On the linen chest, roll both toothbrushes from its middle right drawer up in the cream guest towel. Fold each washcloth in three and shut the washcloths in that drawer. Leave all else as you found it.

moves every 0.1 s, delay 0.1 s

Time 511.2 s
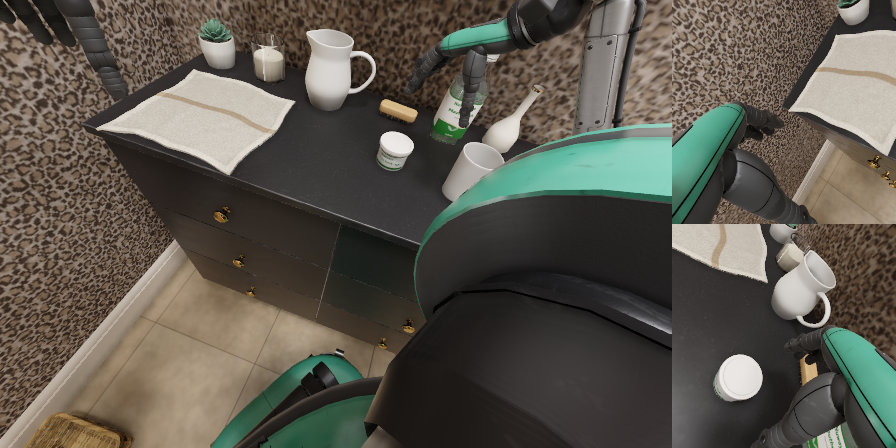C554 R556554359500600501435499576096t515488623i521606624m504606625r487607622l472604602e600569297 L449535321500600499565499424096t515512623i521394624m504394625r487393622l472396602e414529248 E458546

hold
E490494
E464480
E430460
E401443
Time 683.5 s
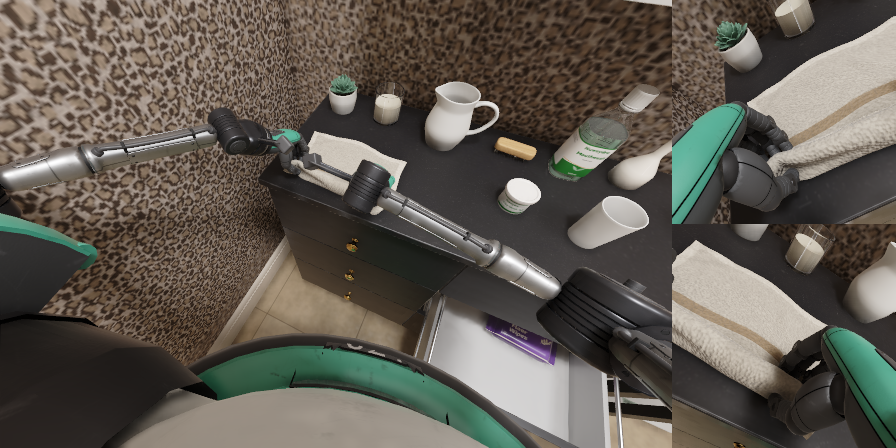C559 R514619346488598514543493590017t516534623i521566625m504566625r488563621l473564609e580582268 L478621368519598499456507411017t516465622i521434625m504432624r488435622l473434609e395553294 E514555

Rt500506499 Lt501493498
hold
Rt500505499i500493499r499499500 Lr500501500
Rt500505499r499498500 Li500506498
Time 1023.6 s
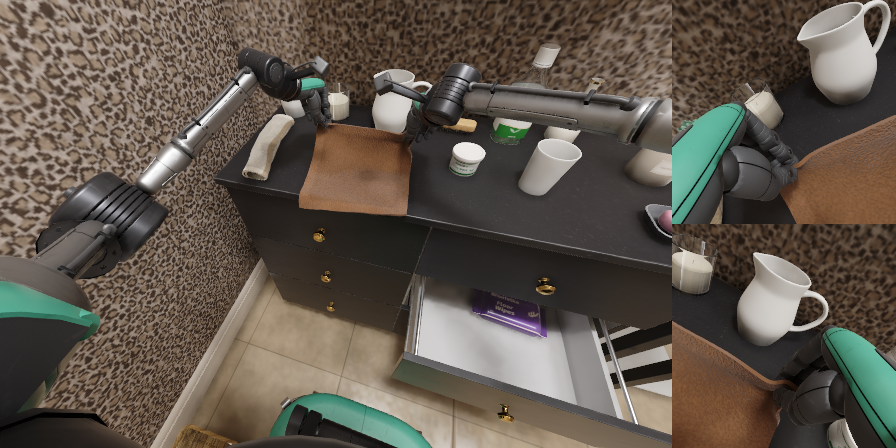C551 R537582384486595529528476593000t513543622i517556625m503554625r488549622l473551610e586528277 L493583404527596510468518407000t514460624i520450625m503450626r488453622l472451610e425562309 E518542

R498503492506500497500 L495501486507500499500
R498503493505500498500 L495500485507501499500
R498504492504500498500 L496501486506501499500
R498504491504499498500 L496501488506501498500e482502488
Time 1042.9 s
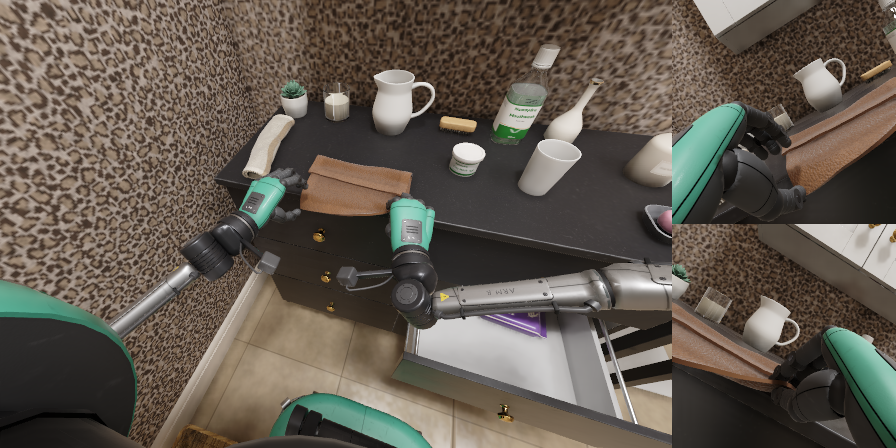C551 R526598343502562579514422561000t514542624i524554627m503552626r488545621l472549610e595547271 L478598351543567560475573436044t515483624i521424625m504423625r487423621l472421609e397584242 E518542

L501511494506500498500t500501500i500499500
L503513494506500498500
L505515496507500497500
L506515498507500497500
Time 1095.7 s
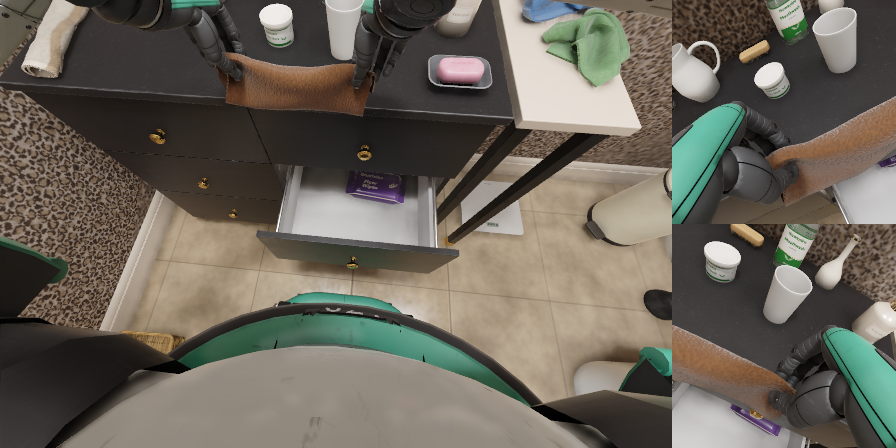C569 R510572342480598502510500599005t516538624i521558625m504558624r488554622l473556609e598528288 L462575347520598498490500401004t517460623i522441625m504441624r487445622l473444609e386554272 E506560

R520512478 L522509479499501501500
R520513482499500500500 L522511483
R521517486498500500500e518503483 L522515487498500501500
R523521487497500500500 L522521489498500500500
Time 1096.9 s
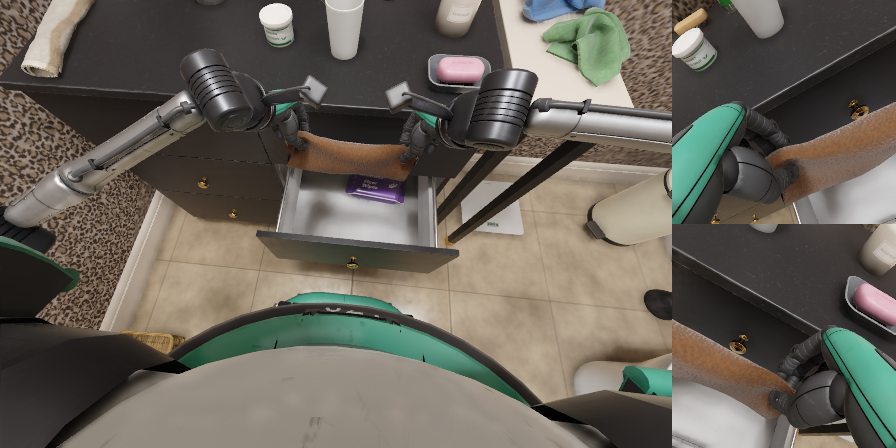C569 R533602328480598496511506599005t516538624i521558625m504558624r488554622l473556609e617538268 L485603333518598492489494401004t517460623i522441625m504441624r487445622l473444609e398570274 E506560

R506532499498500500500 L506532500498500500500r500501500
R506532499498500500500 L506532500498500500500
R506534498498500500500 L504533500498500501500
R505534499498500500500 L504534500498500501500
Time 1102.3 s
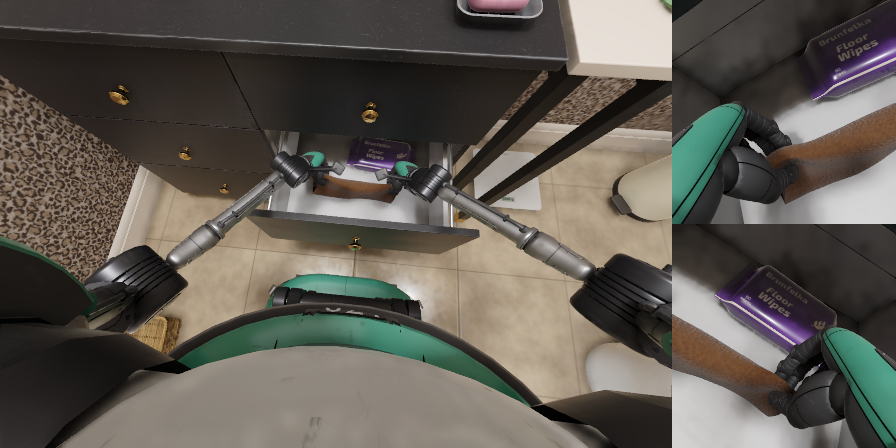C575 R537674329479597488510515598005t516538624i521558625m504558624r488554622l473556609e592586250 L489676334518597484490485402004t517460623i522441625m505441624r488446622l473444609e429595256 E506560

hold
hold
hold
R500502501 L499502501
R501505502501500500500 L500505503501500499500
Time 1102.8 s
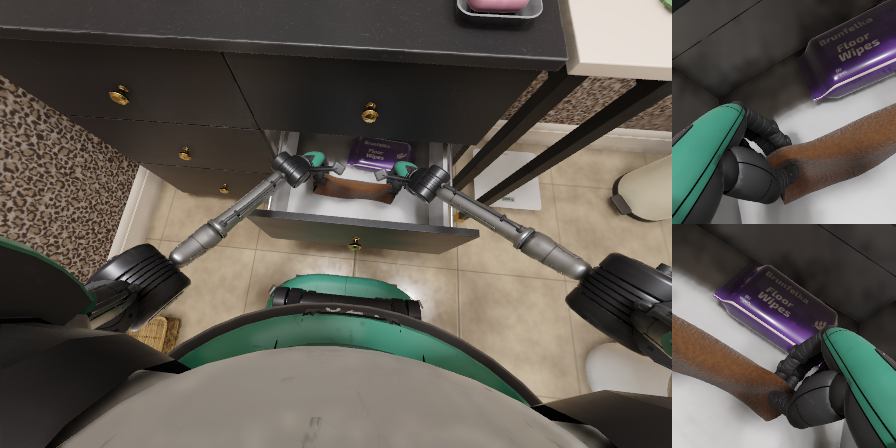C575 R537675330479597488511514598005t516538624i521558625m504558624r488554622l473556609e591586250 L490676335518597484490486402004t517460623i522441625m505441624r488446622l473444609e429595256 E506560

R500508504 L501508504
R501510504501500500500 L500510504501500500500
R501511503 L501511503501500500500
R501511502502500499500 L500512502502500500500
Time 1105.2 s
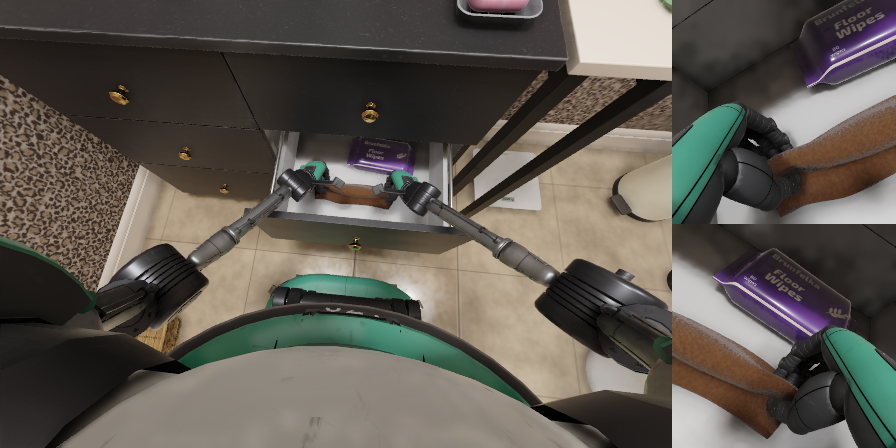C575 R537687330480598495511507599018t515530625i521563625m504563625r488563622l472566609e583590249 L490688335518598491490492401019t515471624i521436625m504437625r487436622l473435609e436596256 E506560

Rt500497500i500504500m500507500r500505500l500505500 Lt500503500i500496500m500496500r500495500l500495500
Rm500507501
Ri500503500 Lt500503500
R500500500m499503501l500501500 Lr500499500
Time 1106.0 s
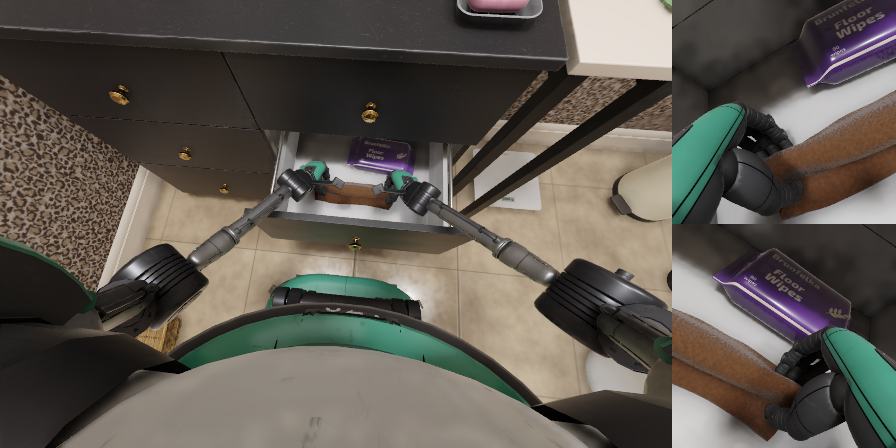C575 R537687330480598495511507599035t515523624i521571625m503575625r488572622l473574609e583590249 L490688335518598491490492401033t515477624i521429625m504429625r487428622l473427609e436596256 E506560

Rm500501500 Li500499500m500499500l500499500
R500500500
Rt500495500i500506500m500505500r500505500l500506500 Lt500505500i500495500m500495500r500496500l500495500
Lt500506500i500495500m500495500r500495500l500494500
Ri500504500l500504500
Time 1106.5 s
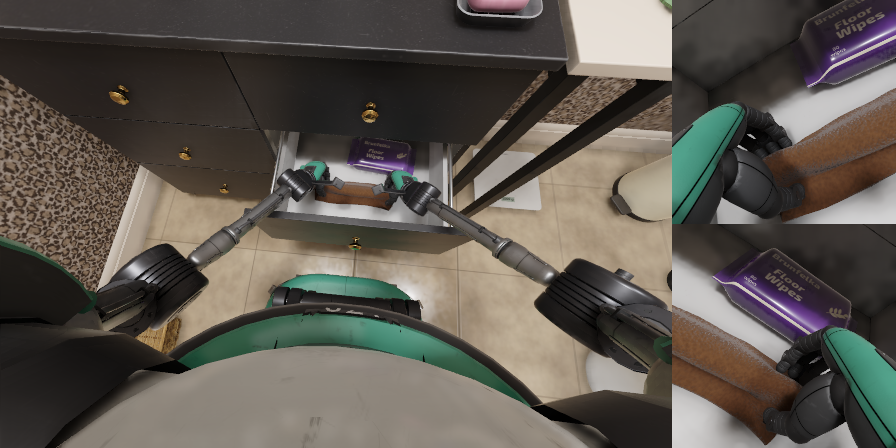C575 R537687330480598495511507599044t514518624i521576625m504579625r488576622l473579609e583590249 L490688335518598491490492401042t515481624i521425625m504425626r487424622l472422610e436596256 E506560

Rm500501500
Rm500498500r500501500
Rm500497500
Rt501494500i500505500m500502500r500506500l500504500 Lt501504500i500495500m500495500r500495500l500496500
Lt501505500m500494500r500494500l500495500
Rr500504500l500504500
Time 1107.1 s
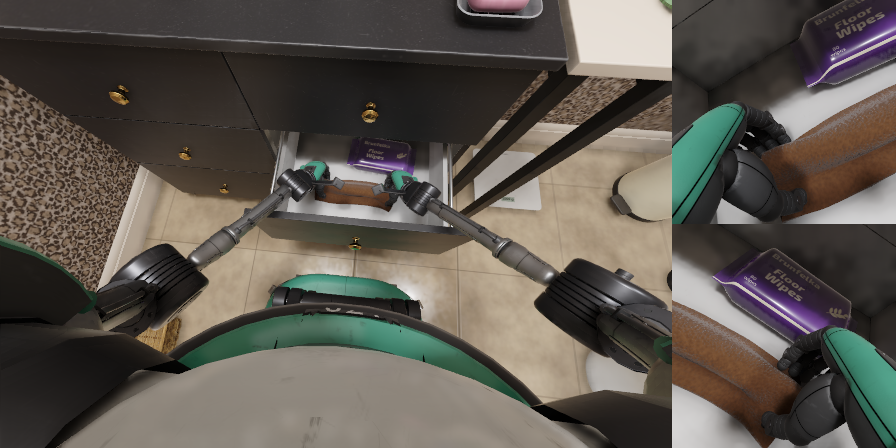C575 R537687330480598495511507599050t515515624i521579625m504580625r488580622l472582609e583590249 L490688335518598491490492401050t515486624i521421625m504421626r487421622l472418610e436596256 E506560

Rt500498500 Lt500502500i500498500
hold
hold
R500498500t500499500i500501500m500501500r500501500l500501500 L500497500t500501500i500499500l500499500
R500494500499500500500e506497502 L500493500
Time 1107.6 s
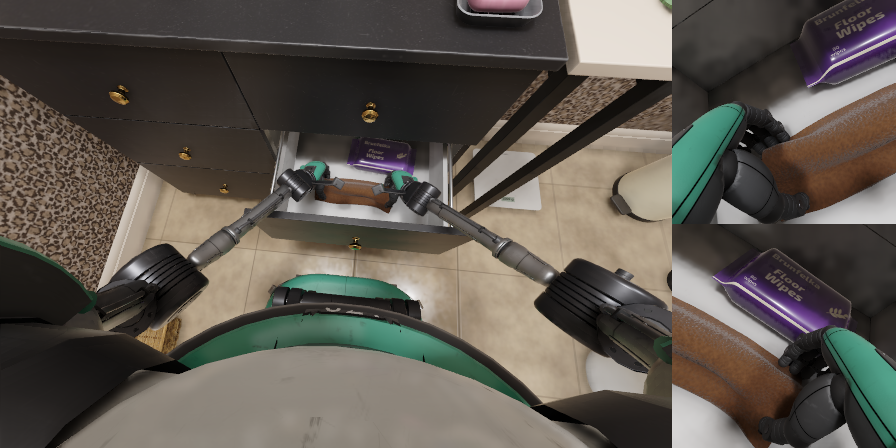C575 R537687330480598495511507599058t515510624i521583625m504583625r487584622l472586609e583590249 L490688335518598491490492401058t515490624i521417625m504416625r487416622l472414609e436596256 E506560

R500487499t500499500i500502500m500502500r500502500l500502500e511495502 L500487500499500500500t500502500i500498500m500498500r500498500l500499500
R500481499498500500500t500499500 L500482499498500500500l500499500
R499478498498500500500t499500500i500501500m501500500r500501500l500499500 L500478498498500500500t500501500i499500500m500499500r500499500l500501500e485497499
R499478497497500500500t500501500r500499500l500499500 L499477496498500500500t500499500i500501500m500501500r500501500l500501500
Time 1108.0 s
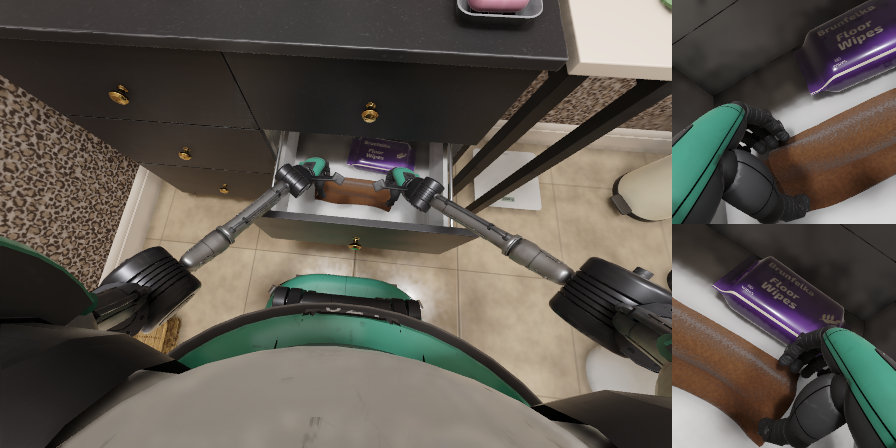C575 R537681330480598493511509599061t515509624i521585625m504585625r487586622l472588609e587588249 L490682335518598489490491401062t515491624i521415625m504415625r487414622l472412609e433596255 E506560

R499478495497500500500t500503500i500498500m500499500r500498500l500498500 L500477495497500500500t500498500i500501500m500501500r500502500l500502500
R499478493497500500500t500501500 L500478493497500500500t500493500i500503500m500502500
R499481492497500501500t500503500 L499481492497500500500t500499500i500501500m500501500
R499485493t500500501m500499500 L499485493t500495500i500503500m500502500
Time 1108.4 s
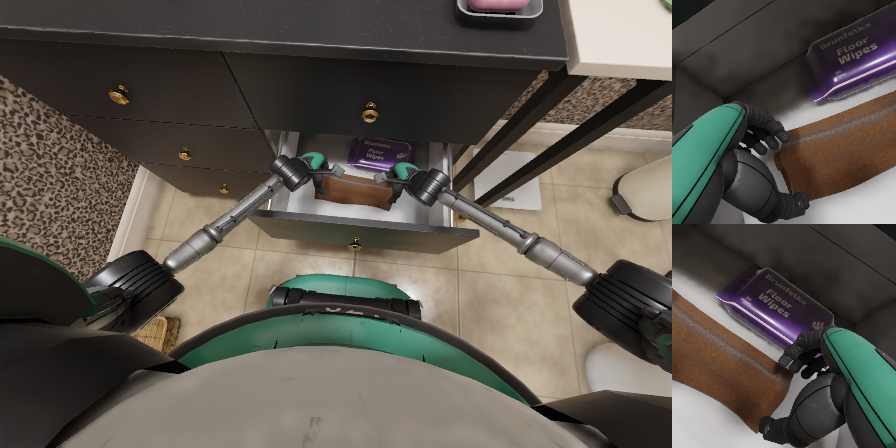C575 R537672328480597490511512599058t515511624i521583625m504584625r487584622l473586609e593586248 L489673332518597486490488401056t515488625i521417625m504416626r487416622l472415610e427595253 E506560

R500491496t500499500 L499491496t500502500i500499500m500501500
Rt500499500 Li500499500
Li500499500
hold
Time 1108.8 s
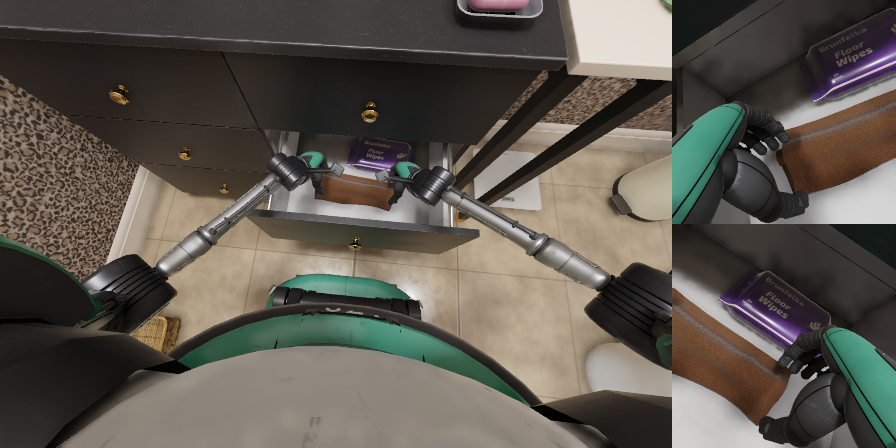C575 R537669326479597489511514598058t515510625i521583625m504583625r487584622l472586609e595584246 L489670331518597485490486401057t515489625i521417626m504417626r487416622l472415609e425594252 E506560

L500499500
R499501500t500498500i500502500m500501500r500501500l500502500 L500501501t500503500i500498500m500498500r500498500l500498500
R499503501501500499500 L501503502501500501500
R498507502502500499500t500495500i500505500m500505500r500505500l500503500 L502507503502500501500t500505500i500495500m500495500r500495500l501498500
R497511502503500499500l500503499 L503510504503500500500t500505500i500495500m500495500r500495500l501498500
R496514502504500498500t500495500i500505500m500505500r500505500l500504499 L503514504504500500500t500505500i500495500m500495500l500495499
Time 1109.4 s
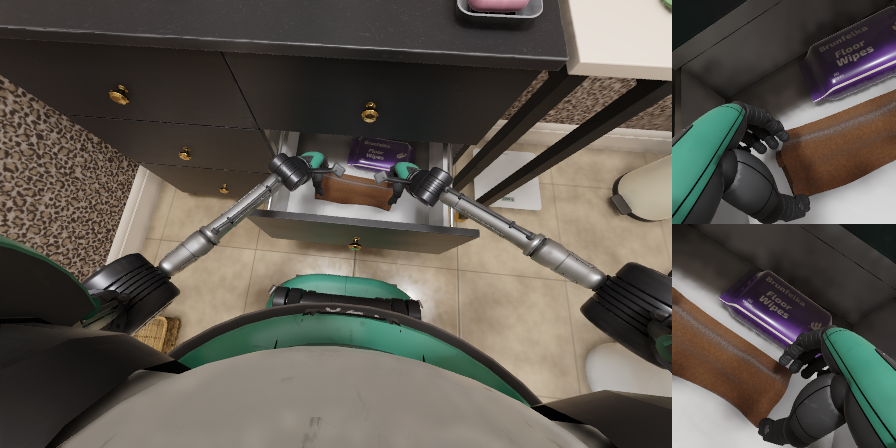C575 R536670327480597490511512599062t515508625i521585625m504585625r487585622l472588609e594585247 L489671332517597486490487401062t515492625i521414626m504415626r487414622l472412609e426595252 E506560

R496516502505499498500t500494500i500506500m500506500r500506500l500505498 L503516504506500501500t500508500i500492500m500492500r500493500l500492497
R496517502506499498500 L503517504506500501500t500505500i500496500m500495500r500496500l500495498
R497518502506500498500t500493500i500507500m500507500r500507500l500507497 L501518503506500501500t500508500i500492500m500492500r500492500l500493497
R498518501 L501518501505500501500t500507500i500493500m500493500r500492500l499494497
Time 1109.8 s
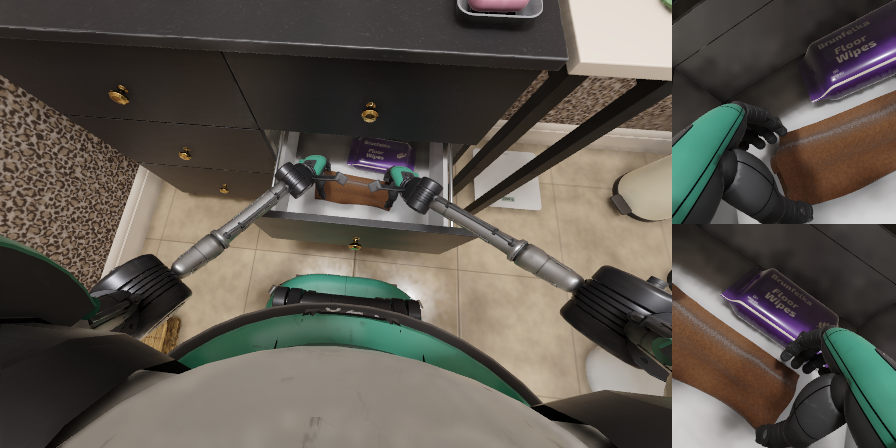C575 R535677328483598496510506599076t515502625i521592625m504592625r487593622l473592608e589588246 L491678334517598493490494401079t515500625i521406626m504406626r487406622l473405607e430596252 E506560

R499518500502500499500e489504502 L500519499
R500517499 L500518499l500498499
R501515500 L500516500
R500512501 L500513500
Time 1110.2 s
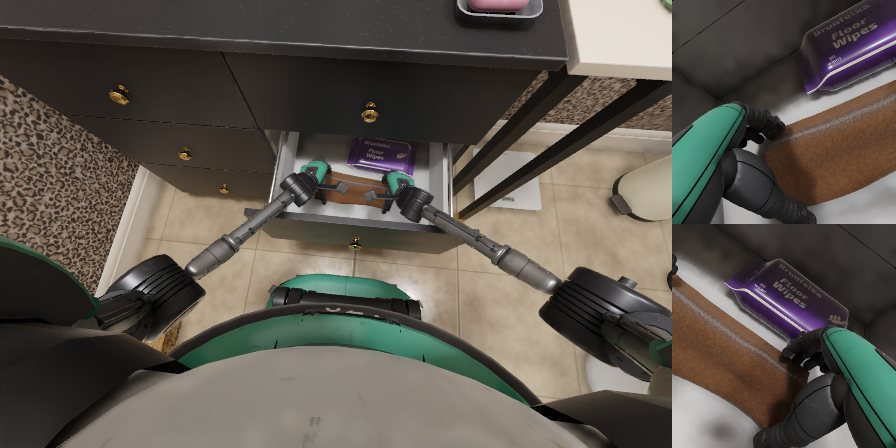C575 R534685328484599499511502599085t515497625i521597625m504597625r487597622l473597606e584591246 L491686334516599497490498400093t515507625i521399626m504400626r487399622l472401605e435597252 E506560

R500509500 L500509500
R500505500t500504500i500495500m500495500r500496500l499497501 L501505500t500496500i500504500m500504500r500504500l500504502
R501504500m500495500 L500503500l500504502
R501503501t500509500i500490500m500494500r500491500l500495502 L500503500t500492500i500509500m500509500r500509500l500508503
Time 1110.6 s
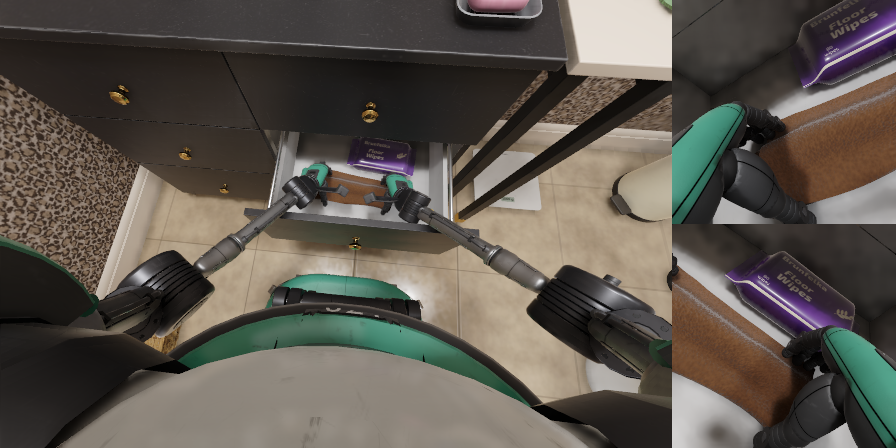C574 R534688329484599500511501599084t515497625i521596625m504596625r487597622l473595607e581592247 L491690335516599497490499400091t515506625i521400626m504400626r487399622l472400605e438597254 E506560

Rt500509500i500495500m500494501r500495500l500496501 Li500504500m500501500r500505500l500503501
Rt500510500i500491500m500490501r500492500l500495500 Lt500494501m500502500r500505500l500503501
Rt500509500i500495500m500488501r500489500l499497500 Lt500488501i500505501m500504500r500505500l500502501
Rt500509500i500490500m500488500r500488500l499495499 L499502498498501500500t501484500i500508501m500506500
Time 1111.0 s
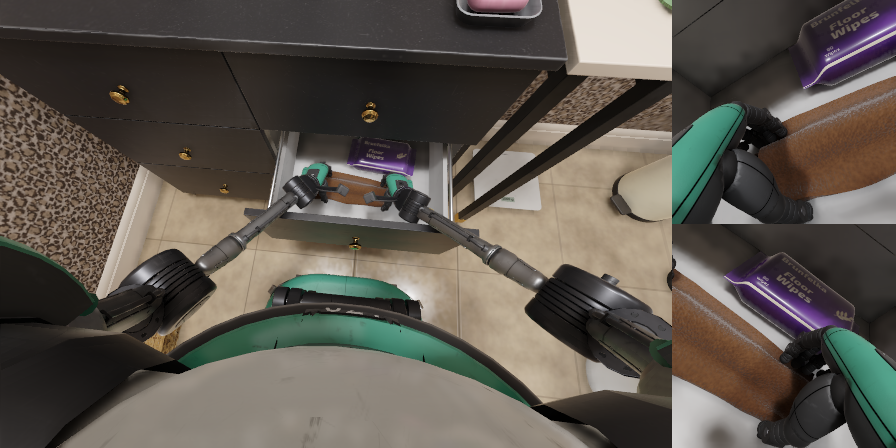C574 R534688330484599501511501599066t515508625i521587625m504590625r488589622l474585610e580592247 L491690336516599498490499400077t515498625i521407626m504405625r487407622l472407607e439597255 E506560

R501503498498500500500t500509500i500489500m500488500r500489500l499496498
Rt500509500i500488500m500488500r500488500 L499501499499500501500t501490499i500506500m500505500r500503500l500503501
Rt500510500i500489500m500489501r500490500l499493499 Lt500491498i500509499m500509500r500507500l500507501
R501502499498501500500t500510500i500488500m500489501r500488500l500489500 L499502499498500500500t500491498i500510499m500510500r500509500l500509501
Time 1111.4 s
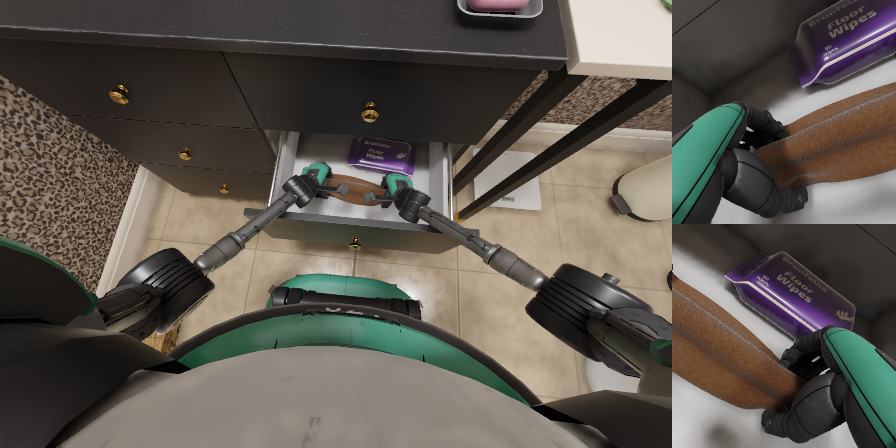C575 R534688329484599500510502599041t515518625i521574625m504575625r488575622l473579609e581592247 L491690335516599497490498401055t516482625i521415627m504410625r487412622l472409609e438597254 E506560

R501502499497501500500t500511500i500495500m500490501r500495500l500487500 L499502500497500500500t500490497i500510498m500511499r500510500l500510500
Rt500506499i500494500m500495500r500495500l500495500 Lt500489497i500510498m500511499r500510500l500510500
Ri500497499m500499499r500495500l500495500 Lt500490498i500509498m500510499r500509500l500508500
Rt500511497i500492499m500497499r500493500l500494500 Lt500493499i500507499m500507500r500507500l500506500
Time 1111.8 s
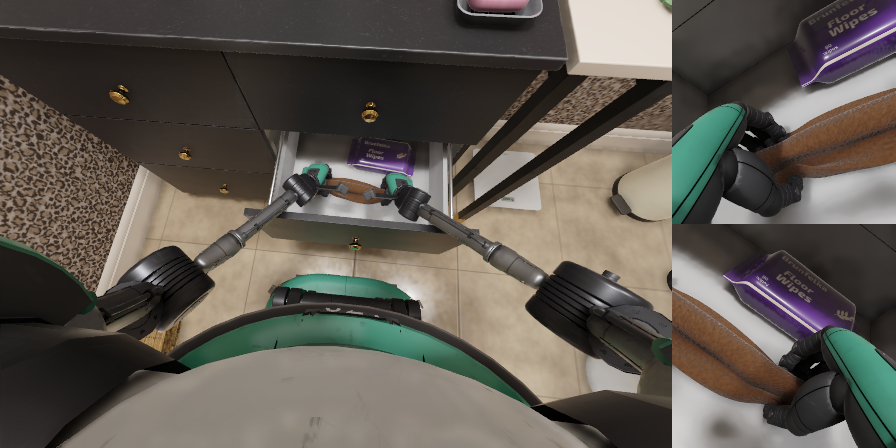C575 R534688330484599498511503599026t516524626i521567626m504565626r488565622l472567609e581591248 L491690335516599495490496401032t516471622i521427625m504423624r487423622l472422610e438596256 E506560

Rt500518495i499490497m500495498 Lt500494499i500506499m500506500r500505500l500505500
R501503498t501521494i499489497m500494498 Lt500494499i500506500m500505500r500505500l500505500
Lm500505500r500504500l500504500
Rm500496499 Lt500494498i499506499m500504500r500504500l500504500
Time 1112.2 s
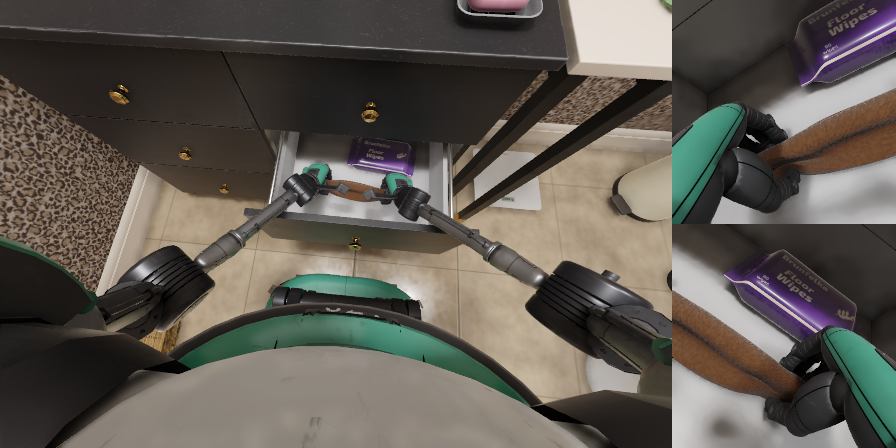C575 R534688329484599498511504599017t517531624i521562625m504564625r487560622l472561609e581591248 L491690335516599494490496401019t517465622i521433624m504431624r487431622l472430610e438596256 E506560

Rt499514496 Lt500493498i499506499m500505500r500504499l500504500
hold
Rr500498499l500499500 Li500506499r500503500
Rt500516495i500490497m500495499 Lt500490497i500508498m500504499l500502500
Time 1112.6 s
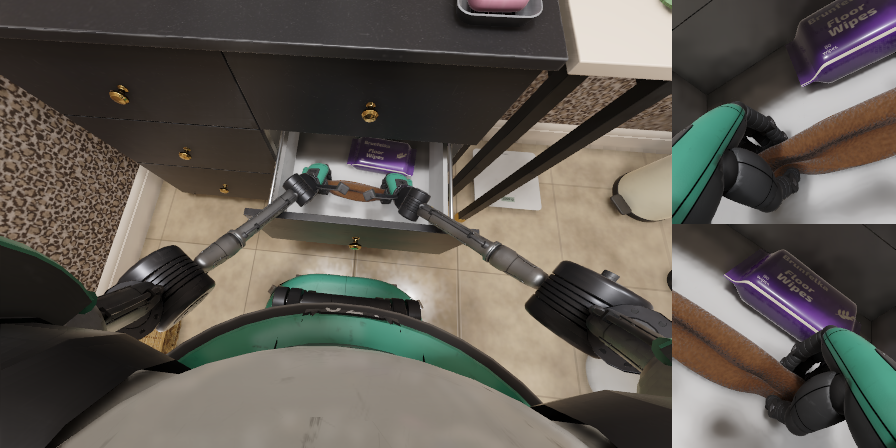C575 R534688329484599498511504599016t517532624i521562625m504564625r487560622l472560609e580591248 L491690335516599494490496401015t517465622i521436625m504435624r487436621l472435610e438596256 E506560

R503500499498500501500t500518494i500489497 L498498500499500500500t500488497i500509498m500505499r500502500
R504497500497500501500m500494499 L497495500497500500500t500487496r500502500
R506492502495500501500t499518494i499489496m500494498r500497500l500499500 L496491500495500500500i500509498m500505499r500502500l500502500
R506487503494500501500t499518494i499488496 L496486501494499500500t500487495i500510497m500505498r500503500
R506483502495500501500m501494498r500497500l500499500 L496482500495499500500m500505499l500502500
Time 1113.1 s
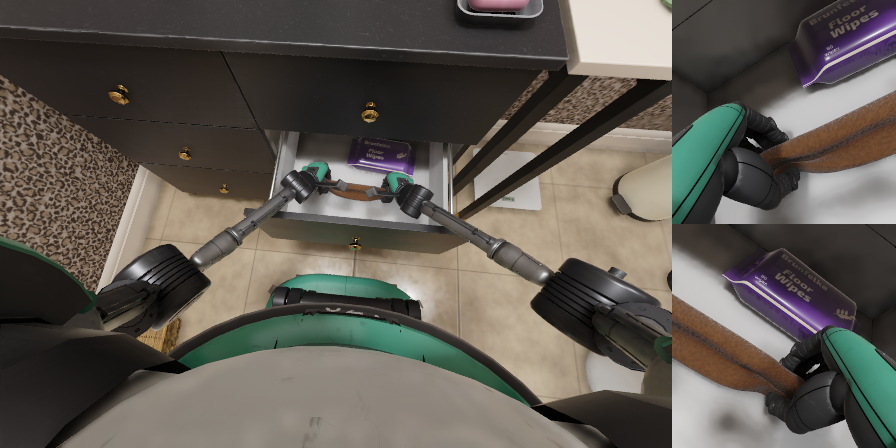C575 R535687329483598494511507599012t518535623i521561625m504562625r487559622l472559609e583590249 L491688335516598491490492401012t517463622i521437625m504436624r487438622l472437610e436596256 E506560

R505481500496501501500l500499500 L496479499497500500500t500486495i499510497m500505499
R504480499i499488496 L496478498498500500500
R503479498t499517494r500498499l500499500 L496479498498500500500t500485495m500505499r500501500l500501500e485497499
R504479497499500500500 L496479497i499510497r500502500e485496499
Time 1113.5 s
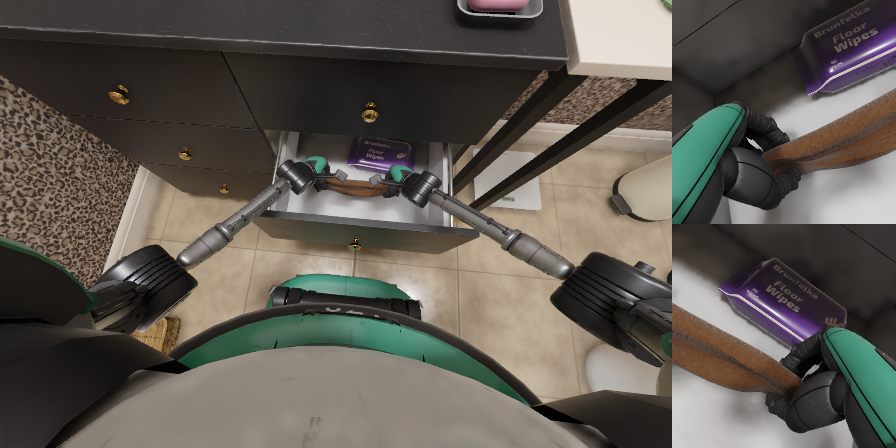C575 R535679330481598490511513599011t519535623i521561625m504561625r487558622l472558609e588587250 L490680334517598486490488401012t517464622i521437625m504437625r487440622l472439610e431595255 E506560

R503479497498500500500r500498499 L496478497499500500500i499511497m500506499l500502500
R503479496m500494498e515491500 L496478496t500484494m500506498
R503479495499500500500 L496479496499499500500r500502499
R503479494499501501500r501498500 L497479495t500483494i499511497m500506498
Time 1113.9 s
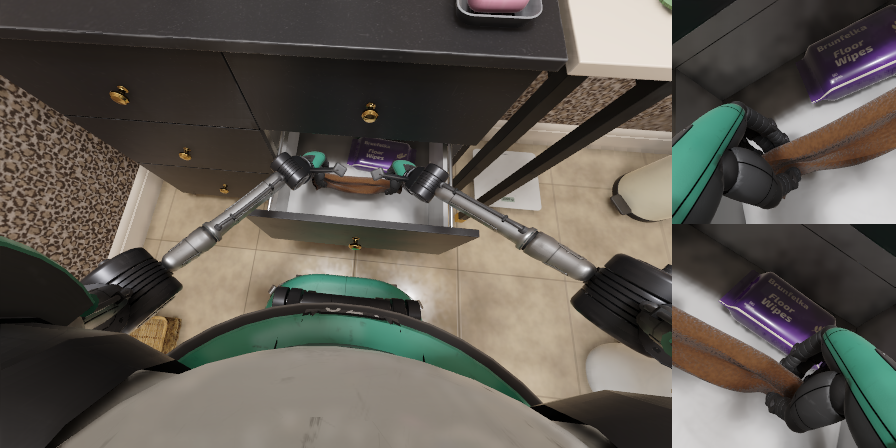C575 R535670329480597489510514599011t519535623i521561625m504561625r487557622l473558609e593585250 L490671332517597485490487401011t517464623i521438625m504438625r487442622l472441610e426594254 E506560

R503479493l500499500 L497479494498500500500l500501500
R503481492498500500500m500495498 L496480494i499512496
R502483492t498517494 L496483495r501502500l500501500
R503486494t498516494i499489497 L496487496
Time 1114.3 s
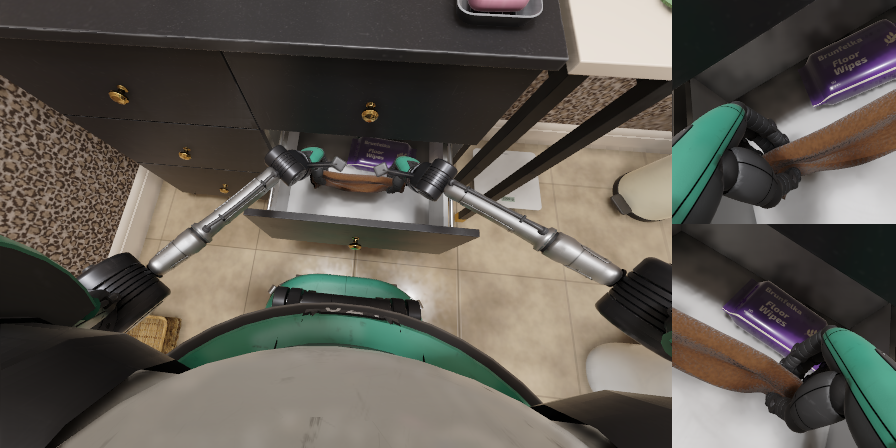C575 R535662326479597488510515598011t519535624i521561625m504561625r488557622l473557609e598582248 L490663330518597483490485402011t517464623i521438625m504439625r487443622l472442610e422593252 E506560

R503490495r500498499 L497490497t500484494
R503494497 L497494499i500511496
Rt498516495 Li500511497
R503500499t498515495 Lt500485495
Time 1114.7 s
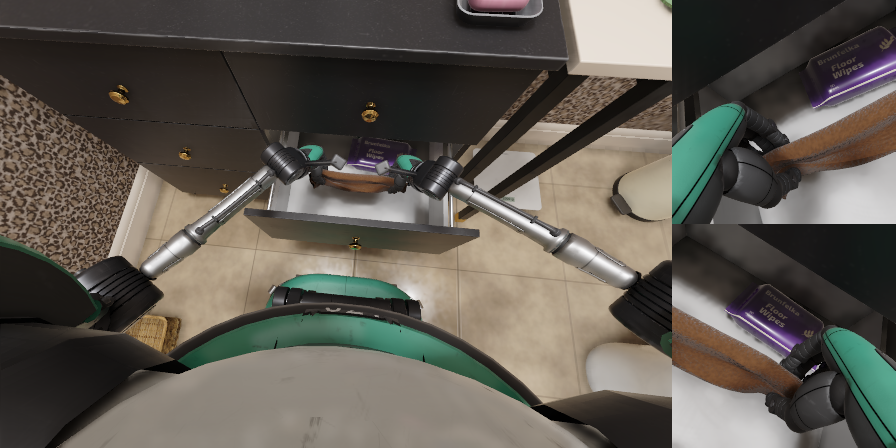C575 R535657324479597487510515598011t519535624i521561626m504560625r488556622l473557609e600581247 L490659328518597483489485402011t517464623i521438625m504439625r488443622l472442610e420593251 E506560

Rr500498500 Li499510497
Rt498514496i500490497m500495499l500499500 L497499501t499485495l500501500
R502495498t498513496 L497495499500499500500t499486495r500502500
R502489495500501500500 L498489497
R500481492t498512496i500491497r500497499 L498481493t499487496
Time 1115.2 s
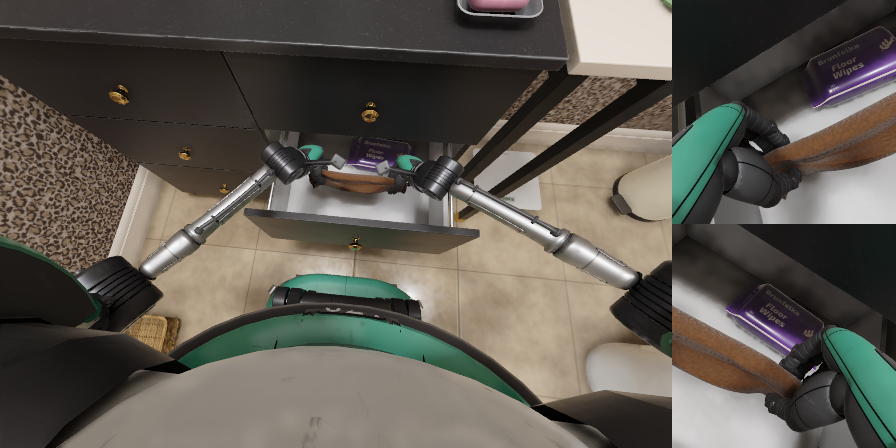C575 R535656324479597487510515598012t519534624i521561626m504560626r487556622l473556609e601581246 L490658328518597483490484402011t518465624i521438626m504439625r488444622l472443610e420593251 E506560

R499475490t498511497 L499474491501500499500i500509497
R499468492501500501500t498510497i499492498m500496499 L499468491
R499464493e514487498 L500463493501500499500
R499461495501500501500t497510497l500499500 L500461495t499488496
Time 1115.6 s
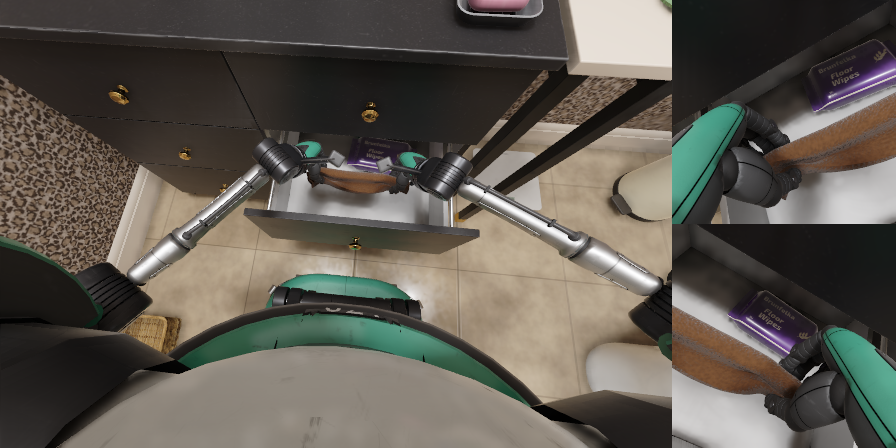C575 R534647320478597488511514598012t519533624i521560626m504560626r487555622l473556609e604578244 L490648325519597484490486402011t517465624i521438626m504439625r488444622l472443610e417592249 E506560

R499460497501500500500t497509498i500493498 L500460497501500500500e491495504
R500460498501500500500t497508498m501497499 L500459498502500500500i499508497e492495506
R500459500501500500500t497508498i500494498 L500459498502500500500t499489496e494496507
R500459500501500500500t497507498 L500459498
